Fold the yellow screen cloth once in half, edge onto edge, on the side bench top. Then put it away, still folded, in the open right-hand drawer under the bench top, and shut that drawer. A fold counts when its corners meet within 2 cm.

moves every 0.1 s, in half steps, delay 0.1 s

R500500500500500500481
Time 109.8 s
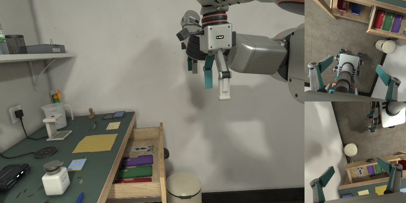C514 R549531513500600500497500400144e543497435 L540532384500600500504500600144e543482301

R513494500503502491500
R534488501508506475462
R551478498512508464500
R558472497514510458468
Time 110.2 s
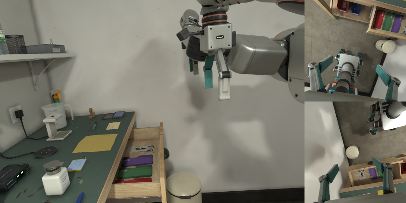C514 R553530513509600503495503400107e543498435 L540532384500600500504500600144e543482301

R559464495515512456500e496532486
R555460493517512455475e496538488
R552456490517512457500e496538494
R549454487517512457475
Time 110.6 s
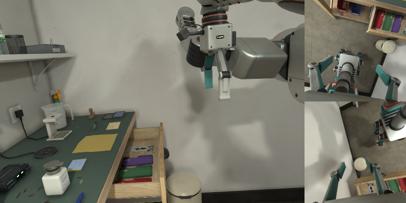C514 R563523512535593511490516402068e543504432 L540532384500600500503500600144e543482301

R546448484517514457500e498536495
R542444481519516458475e498542495
R538442475519516458500e498544499
R535440472518516460500e499546497
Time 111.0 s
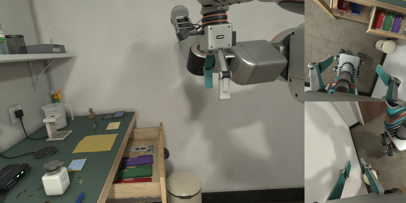C514 R571514509558580517487530405029e542510431 L540532384500600500504500600144e543482301

R530438468520518460500e499544502
R529436465520518460500e499548508
R524434460520520460500e501548511
R521434456519520462500e502548513
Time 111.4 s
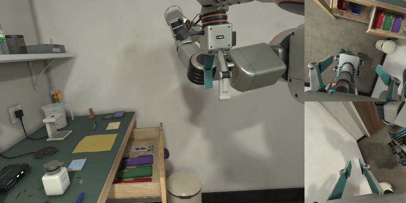C514 R577503503577561519487544411029e542519431 L540532384500600500504500600144e543482301

R517436451519522462500e503552522
R514436448519522462500e504552527
R510438444520524465500e504548527
R507442441520526465500e504542525
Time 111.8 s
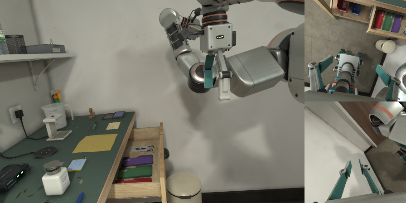C514 R580491495591539514488558420029e542528434 L540532384500600500504500600144e543482301

R504444438520530467500e507544536
R501448435517532468500e508544545
R499454434517534470500e507538541
R497462434516536472500
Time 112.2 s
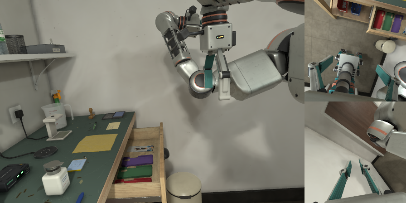C514 R581481483598519501487570430029e543536440 L540532384500600500504500600144e543482301

R494468430517538476500e507526534
R492472430515540480500e508522539
R489482433516542484500e508518539
R485490433515544486500
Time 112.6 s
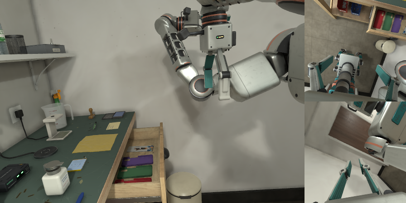C514 R580475471598506480483579441029e544541446 L540532384500600500504500600144e543482301

R480498434516544491500
R475504437516546495500e517522575
R470512439519546500500e527524613
R462518443520544503500e540522638
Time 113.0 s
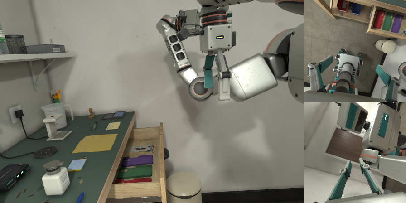C514 R576475459589504455473585455029e546544454 L540532384500600500504500600144e543482301

R455526445521542505500e551510648
R448530447523542508500e558494646
R442536453524542510500e562476641
R436538459524540510500e562462629
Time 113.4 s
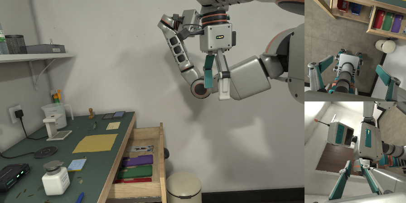C514 R568479449575514435461589475029e554546479 L540532384500600500503500600144e543482301

R428540463526540511500e559448613
R421542465528538512500e553438594
R415542469530538512500e544430576
R413540477530538512500e533430558
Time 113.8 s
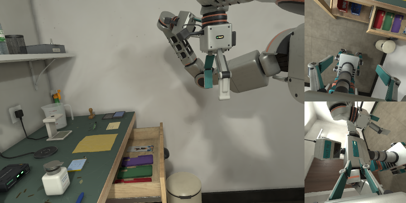C514 R555486442557530424453588500029e564538499 L540532384500600500503500600144e543482301

R408540484529538514500
R405538489529536514500
R404536491532536513500
R403534494532536511500
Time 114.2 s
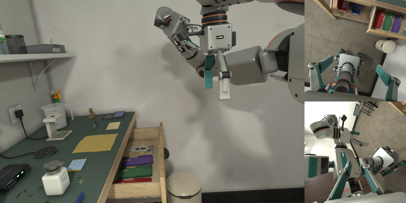C514 R539494439537548421449582526029e568527507 L540532384500600500504500600144e543482301

R401532498532536511500
R400530502532534513500
R401528506532534513500
R403528507532534511500
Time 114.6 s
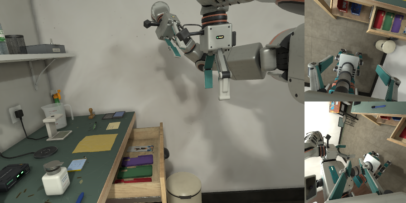C514 R521500439517566426452571552029e567518507 L540532384500600500504500600144e543482301

R402528509532536511500
R401528511534534512500e479462474
R400530515534534512500e475470468
R403530513535534510500e472470463
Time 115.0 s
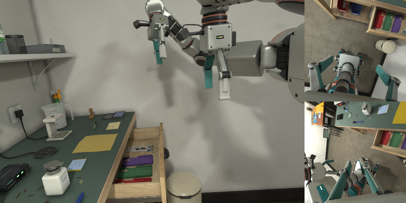C514 R504506441499580440462555574029e564510503 L540532384500600500503500600144e543482301

R403534513533534509500e474474464
R403536513535534510500
R403538513534532512500
R403538511536532512500
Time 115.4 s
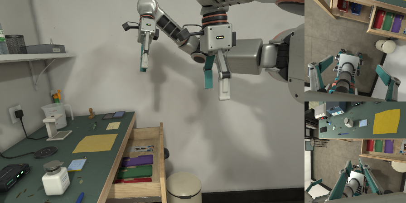C514 R486512444484590459476536590029e559505497 L540532384500600500504500600144e543482301

R406538508535532514500e473476455
R407536506535530516500e478474452
R407534506534530518500e480474453
R409530507533528520500e476474447
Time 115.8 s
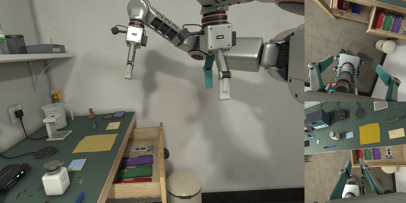C514 R470520446472595484492515599029e555500489 L540532384500600500504500600144e543482301

R430522506526522517500e482484460
R460510501515512511500e493490478
Re496498492
hold
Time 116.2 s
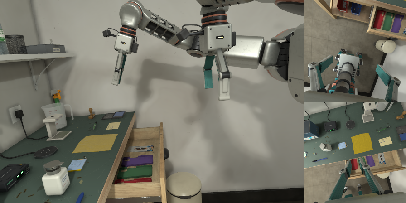C514 R459523447463593501503500600029e552497481 L540532384500600500504500600144e543482301

hold
hold
R498504499e502500501 L500504500e500500500
R500512500e501502503 L500512500e503500499
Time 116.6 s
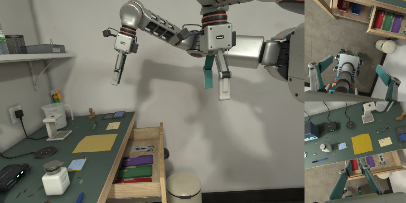C514 R458523447463593501503500600029e551497481 L540532384500600500503500600144e543482301

R500526500e500510506 L500524500e503504497
R498540499501500498500e497524508 L498536499501500498500e501514496
R496552501e494536511 L497548501e497528497
R497564501e493548515 L497558501e491540497
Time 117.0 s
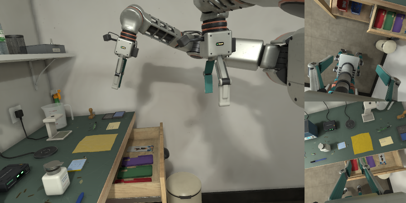C514 R458529447463593501503500600029e552499482 L540537384500600500503500600144e543483300

R497570501e492550518 L497566501e488544498
R498560499e492548518 L498558499499500497500e485542499
R498554499499500497500e490546516 L498552499e484542499
R498554499e487548514 L498550499e481546500
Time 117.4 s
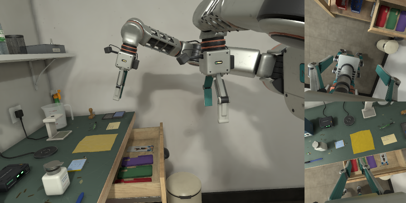C514 R458540447463593502504500600029e550508485 L539548384501600500504500600144e541490300

R498554499e486548516 L498550499e479546499
R497554501e485550518 L497550501e477548499
R500546500e485546518 L500544500501500498500e477544499
R500546500e485546518 L500544500e477544500
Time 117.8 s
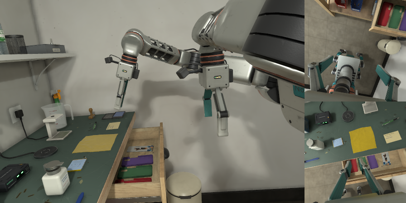C514 R457550447465593501504500600029e548517488 L539557384502600500503500600144e537498300

R498548499501500498500e483544518 L498544499e475544500
R497554501e483548519 L500550500e472548501
R498552499e481550519 L500550500e470550502
R500552500e482552521 L500550500e469550504
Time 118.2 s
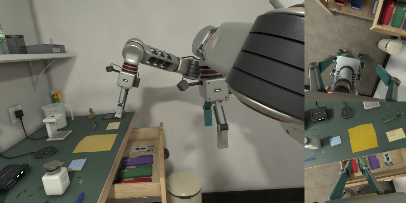C514 R457559447465594502504500600029e545525491 L539566384503600500504500600144e533506300

R500546500e482548521 L500546500e469548504
R502548501e480552521 L502548501e466552505
R500546500e480552521 L500546500e466550505
R500548500e480554521 L500550500e466552505
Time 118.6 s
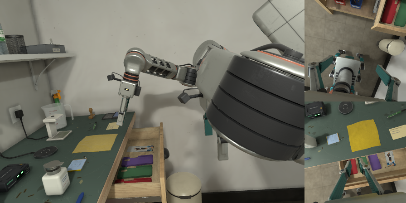C514 R457568447465594502504500600029e542534495 L539574384503600500504500600144e527515300

R503542499e481550519 L500544500e468548506
R503540499e483548519 L502544501e470548507
R503538499e483548519 L502542501e472546507
R502536501499500502500e483548518 L503544499500500500500e471548509
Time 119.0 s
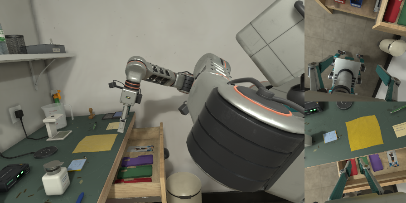C514 R457576446465594501503500600029e539544499 L539583384503600500503500600144e521524301

R504526501e486542516 L500544500e472550507
R504512499e489530513 L497540501499500496500e470552507
R504502499501500503500 L497532501e477542505
R502498501
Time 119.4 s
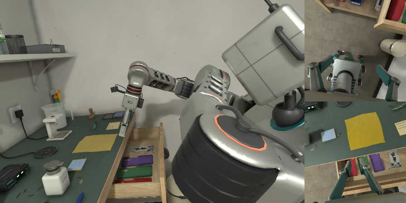C514 R458580447463593501504500600029e536551502 L539590384504600500504500600144e516533303

R502492501 L498504499
R504494499
hold
hold
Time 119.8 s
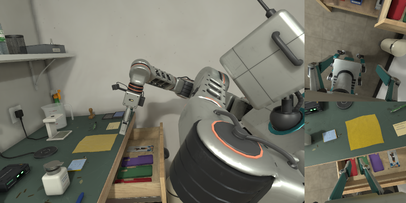C514 R459578447462593502504500600029e536551502 L539591384504600500504500600144e515535303

hold
R466502499498500495500
R431510498498500487500
R401522498498500480500
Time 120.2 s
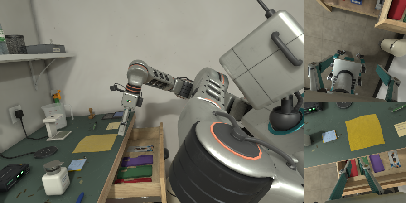C514 R456579446464593501504500600029e535551501 L539591384504600500504500600144e515536303

R402518496499498483500
R434506496499500489500
hold
hold
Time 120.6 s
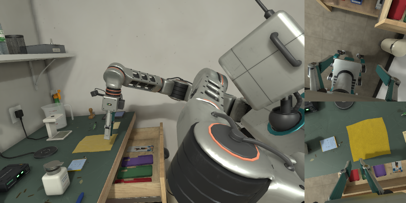C514 R441581446475597500503501600029e526548487 L539591384504600500504500600144e515536303

R497502501 L500502500
hold
hold
R491534495500496500500
R485562489500494500500
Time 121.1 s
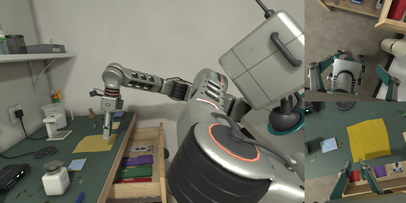C514 R440581446474597501504500600029e525548485 L539591384505600500504500600144e514536303

R485574489
R490556492
R497540497
R500532500
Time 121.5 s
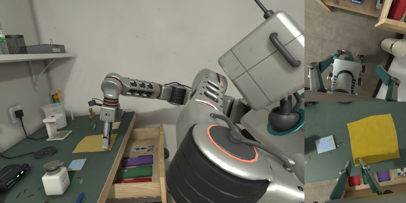C514 R438592444474597500501500600029e523554486 L539592384505600500504500600144e514536303

R500526500
hold
hold
hold
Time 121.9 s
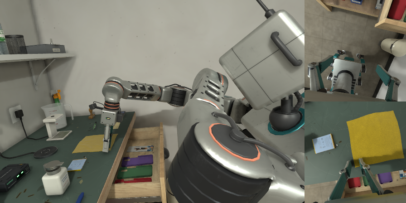C514 R438595444474596500501500600029e523557487 L539591384505600500504500600144e514536303

R498512506498500499490
R499512510498500499480
R499512515
R499512516500500500474
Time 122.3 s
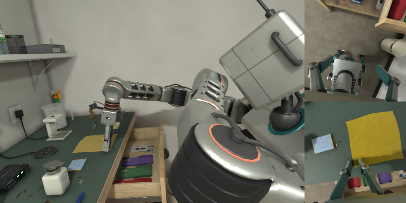C514 R438595445474596500501500600017e524557487 L539592384505600500504500600144e514536303

R501508509
R501506509
hold
R499506510
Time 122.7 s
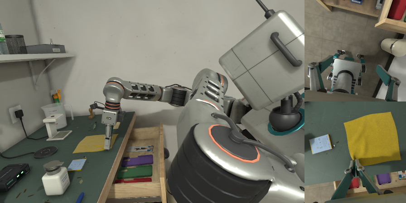C514 R438596447473596500501500600002e524557489 L539592384505600500504500600144e514536303

R499504508
R499498510498500499500
R501472522485500499500
R502442537473500499500
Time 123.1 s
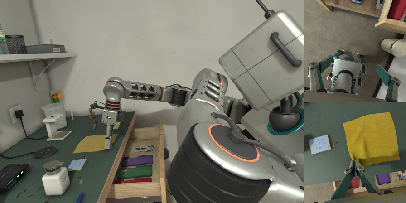C514 R438596448474596499501501600002e525557489 L539592384505600500504500600144e514536303

R503426558464500500500
R505434573462500500500
R503460590464500500500
R505484597464500500500
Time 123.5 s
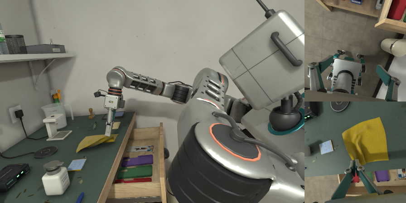C514 R438584458474594479501522598002e529556495 L539591384504600500504500600144e515536303

R505506597466500501500
R506526593466500501500
R503544577468500500500
R503554560470500500500
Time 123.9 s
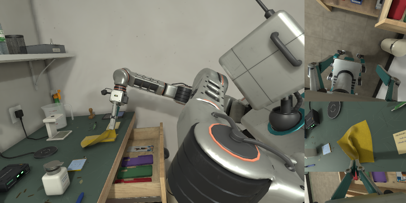C514 R439585476474587459500542591002e534560503 L539591384505600500504500600144e514536303

R500554536478500501500
R501550522
R501534511
R501518504
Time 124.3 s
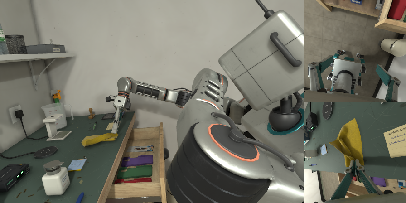C514 R439594482473582449500553585002e536567507 L539591384505600500504500600144e514536303

R500506500
hold
hold
hold
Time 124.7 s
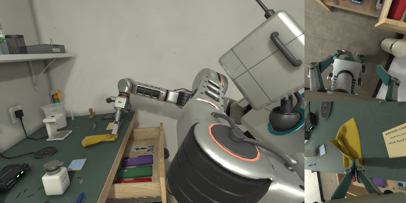C514 R440595482473582449500553585002e537568508 L539591384505600500504500600144e514536303

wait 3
R499502496498500499510
R500500494498500499518
R499498491
R499500491501500498504
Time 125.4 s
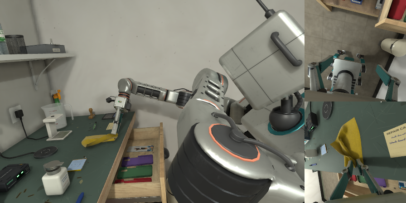C514 R440594482473581448500554584018e537568508 L539591384505600500504500600144e514536303

R500492494
R503480499502500501503
R504462506503498503500
R501448509504494508500
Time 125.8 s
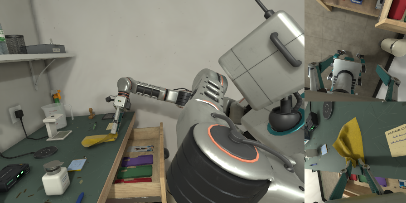C514 R440593481473582449500553585027e536567507 L539592384505600500504500600144e514536303

R493456496509486516500
R482476479516480522500
R473496468520476528500
R467500461519476530500
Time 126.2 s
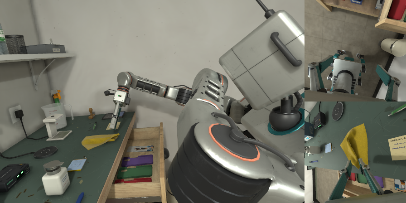C514 R438586480470582452487547587027e536563507 L539591384505600500504500600144e514536303

R467500459519474532500
R465500459519474532503
R465502459519474530503
R465502459519476530503
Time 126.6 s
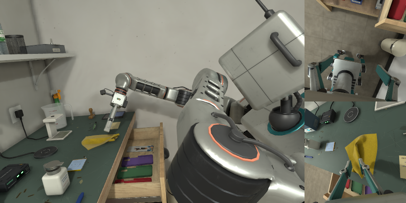C514 R432586473461581456465531588027e535565506 L539591384505600500504500600144e514536303

R467502459519474530500
R467502459519474532500
R465500459519474532500
R469500460518476529500
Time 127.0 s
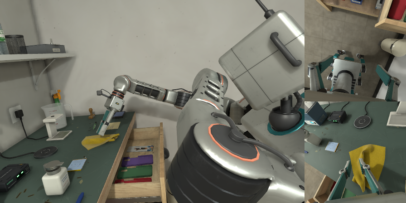C514 R426586465453578459447512584030e534567505 L539591384505600500504500600144e514536303

R479500474512484521500
R490500486
hold
hold
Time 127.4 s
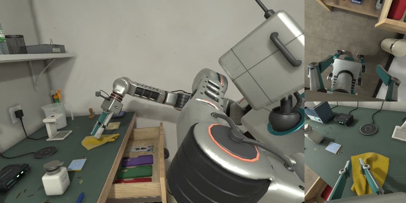C514 R423586461448575460439500579030e533569504 L539591384505600500504500600144e514536303

R500502500
hold
hold
hold
R499502502
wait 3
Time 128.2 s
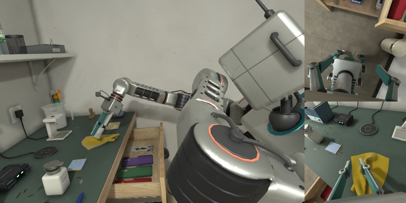C514 R423586461448575459439500579030e533570504 L539591384505600500504500600144e514536303

R484514478508500490500
R471526456515500480500
R462534443519500475500
R468536451518502479500
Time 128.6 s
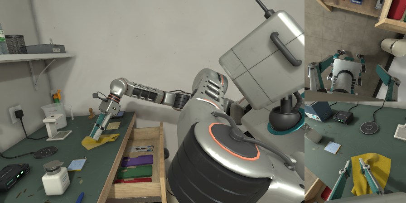C514 R420588458452579462439501579030e529567498 L539591384505600500504500600144e514536303

R480536472511502487500
R490536486506502494500
R497528497
R498516499
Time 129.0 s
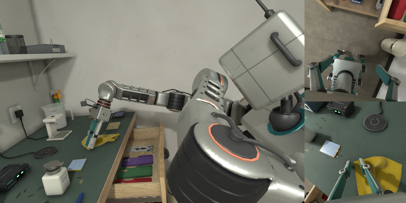C514 R416595451460586469439501580030e521564486 L539591384505600500504500600144e514536303

R497514503
R494512506499500497490
R493512508
R493512508499500497480
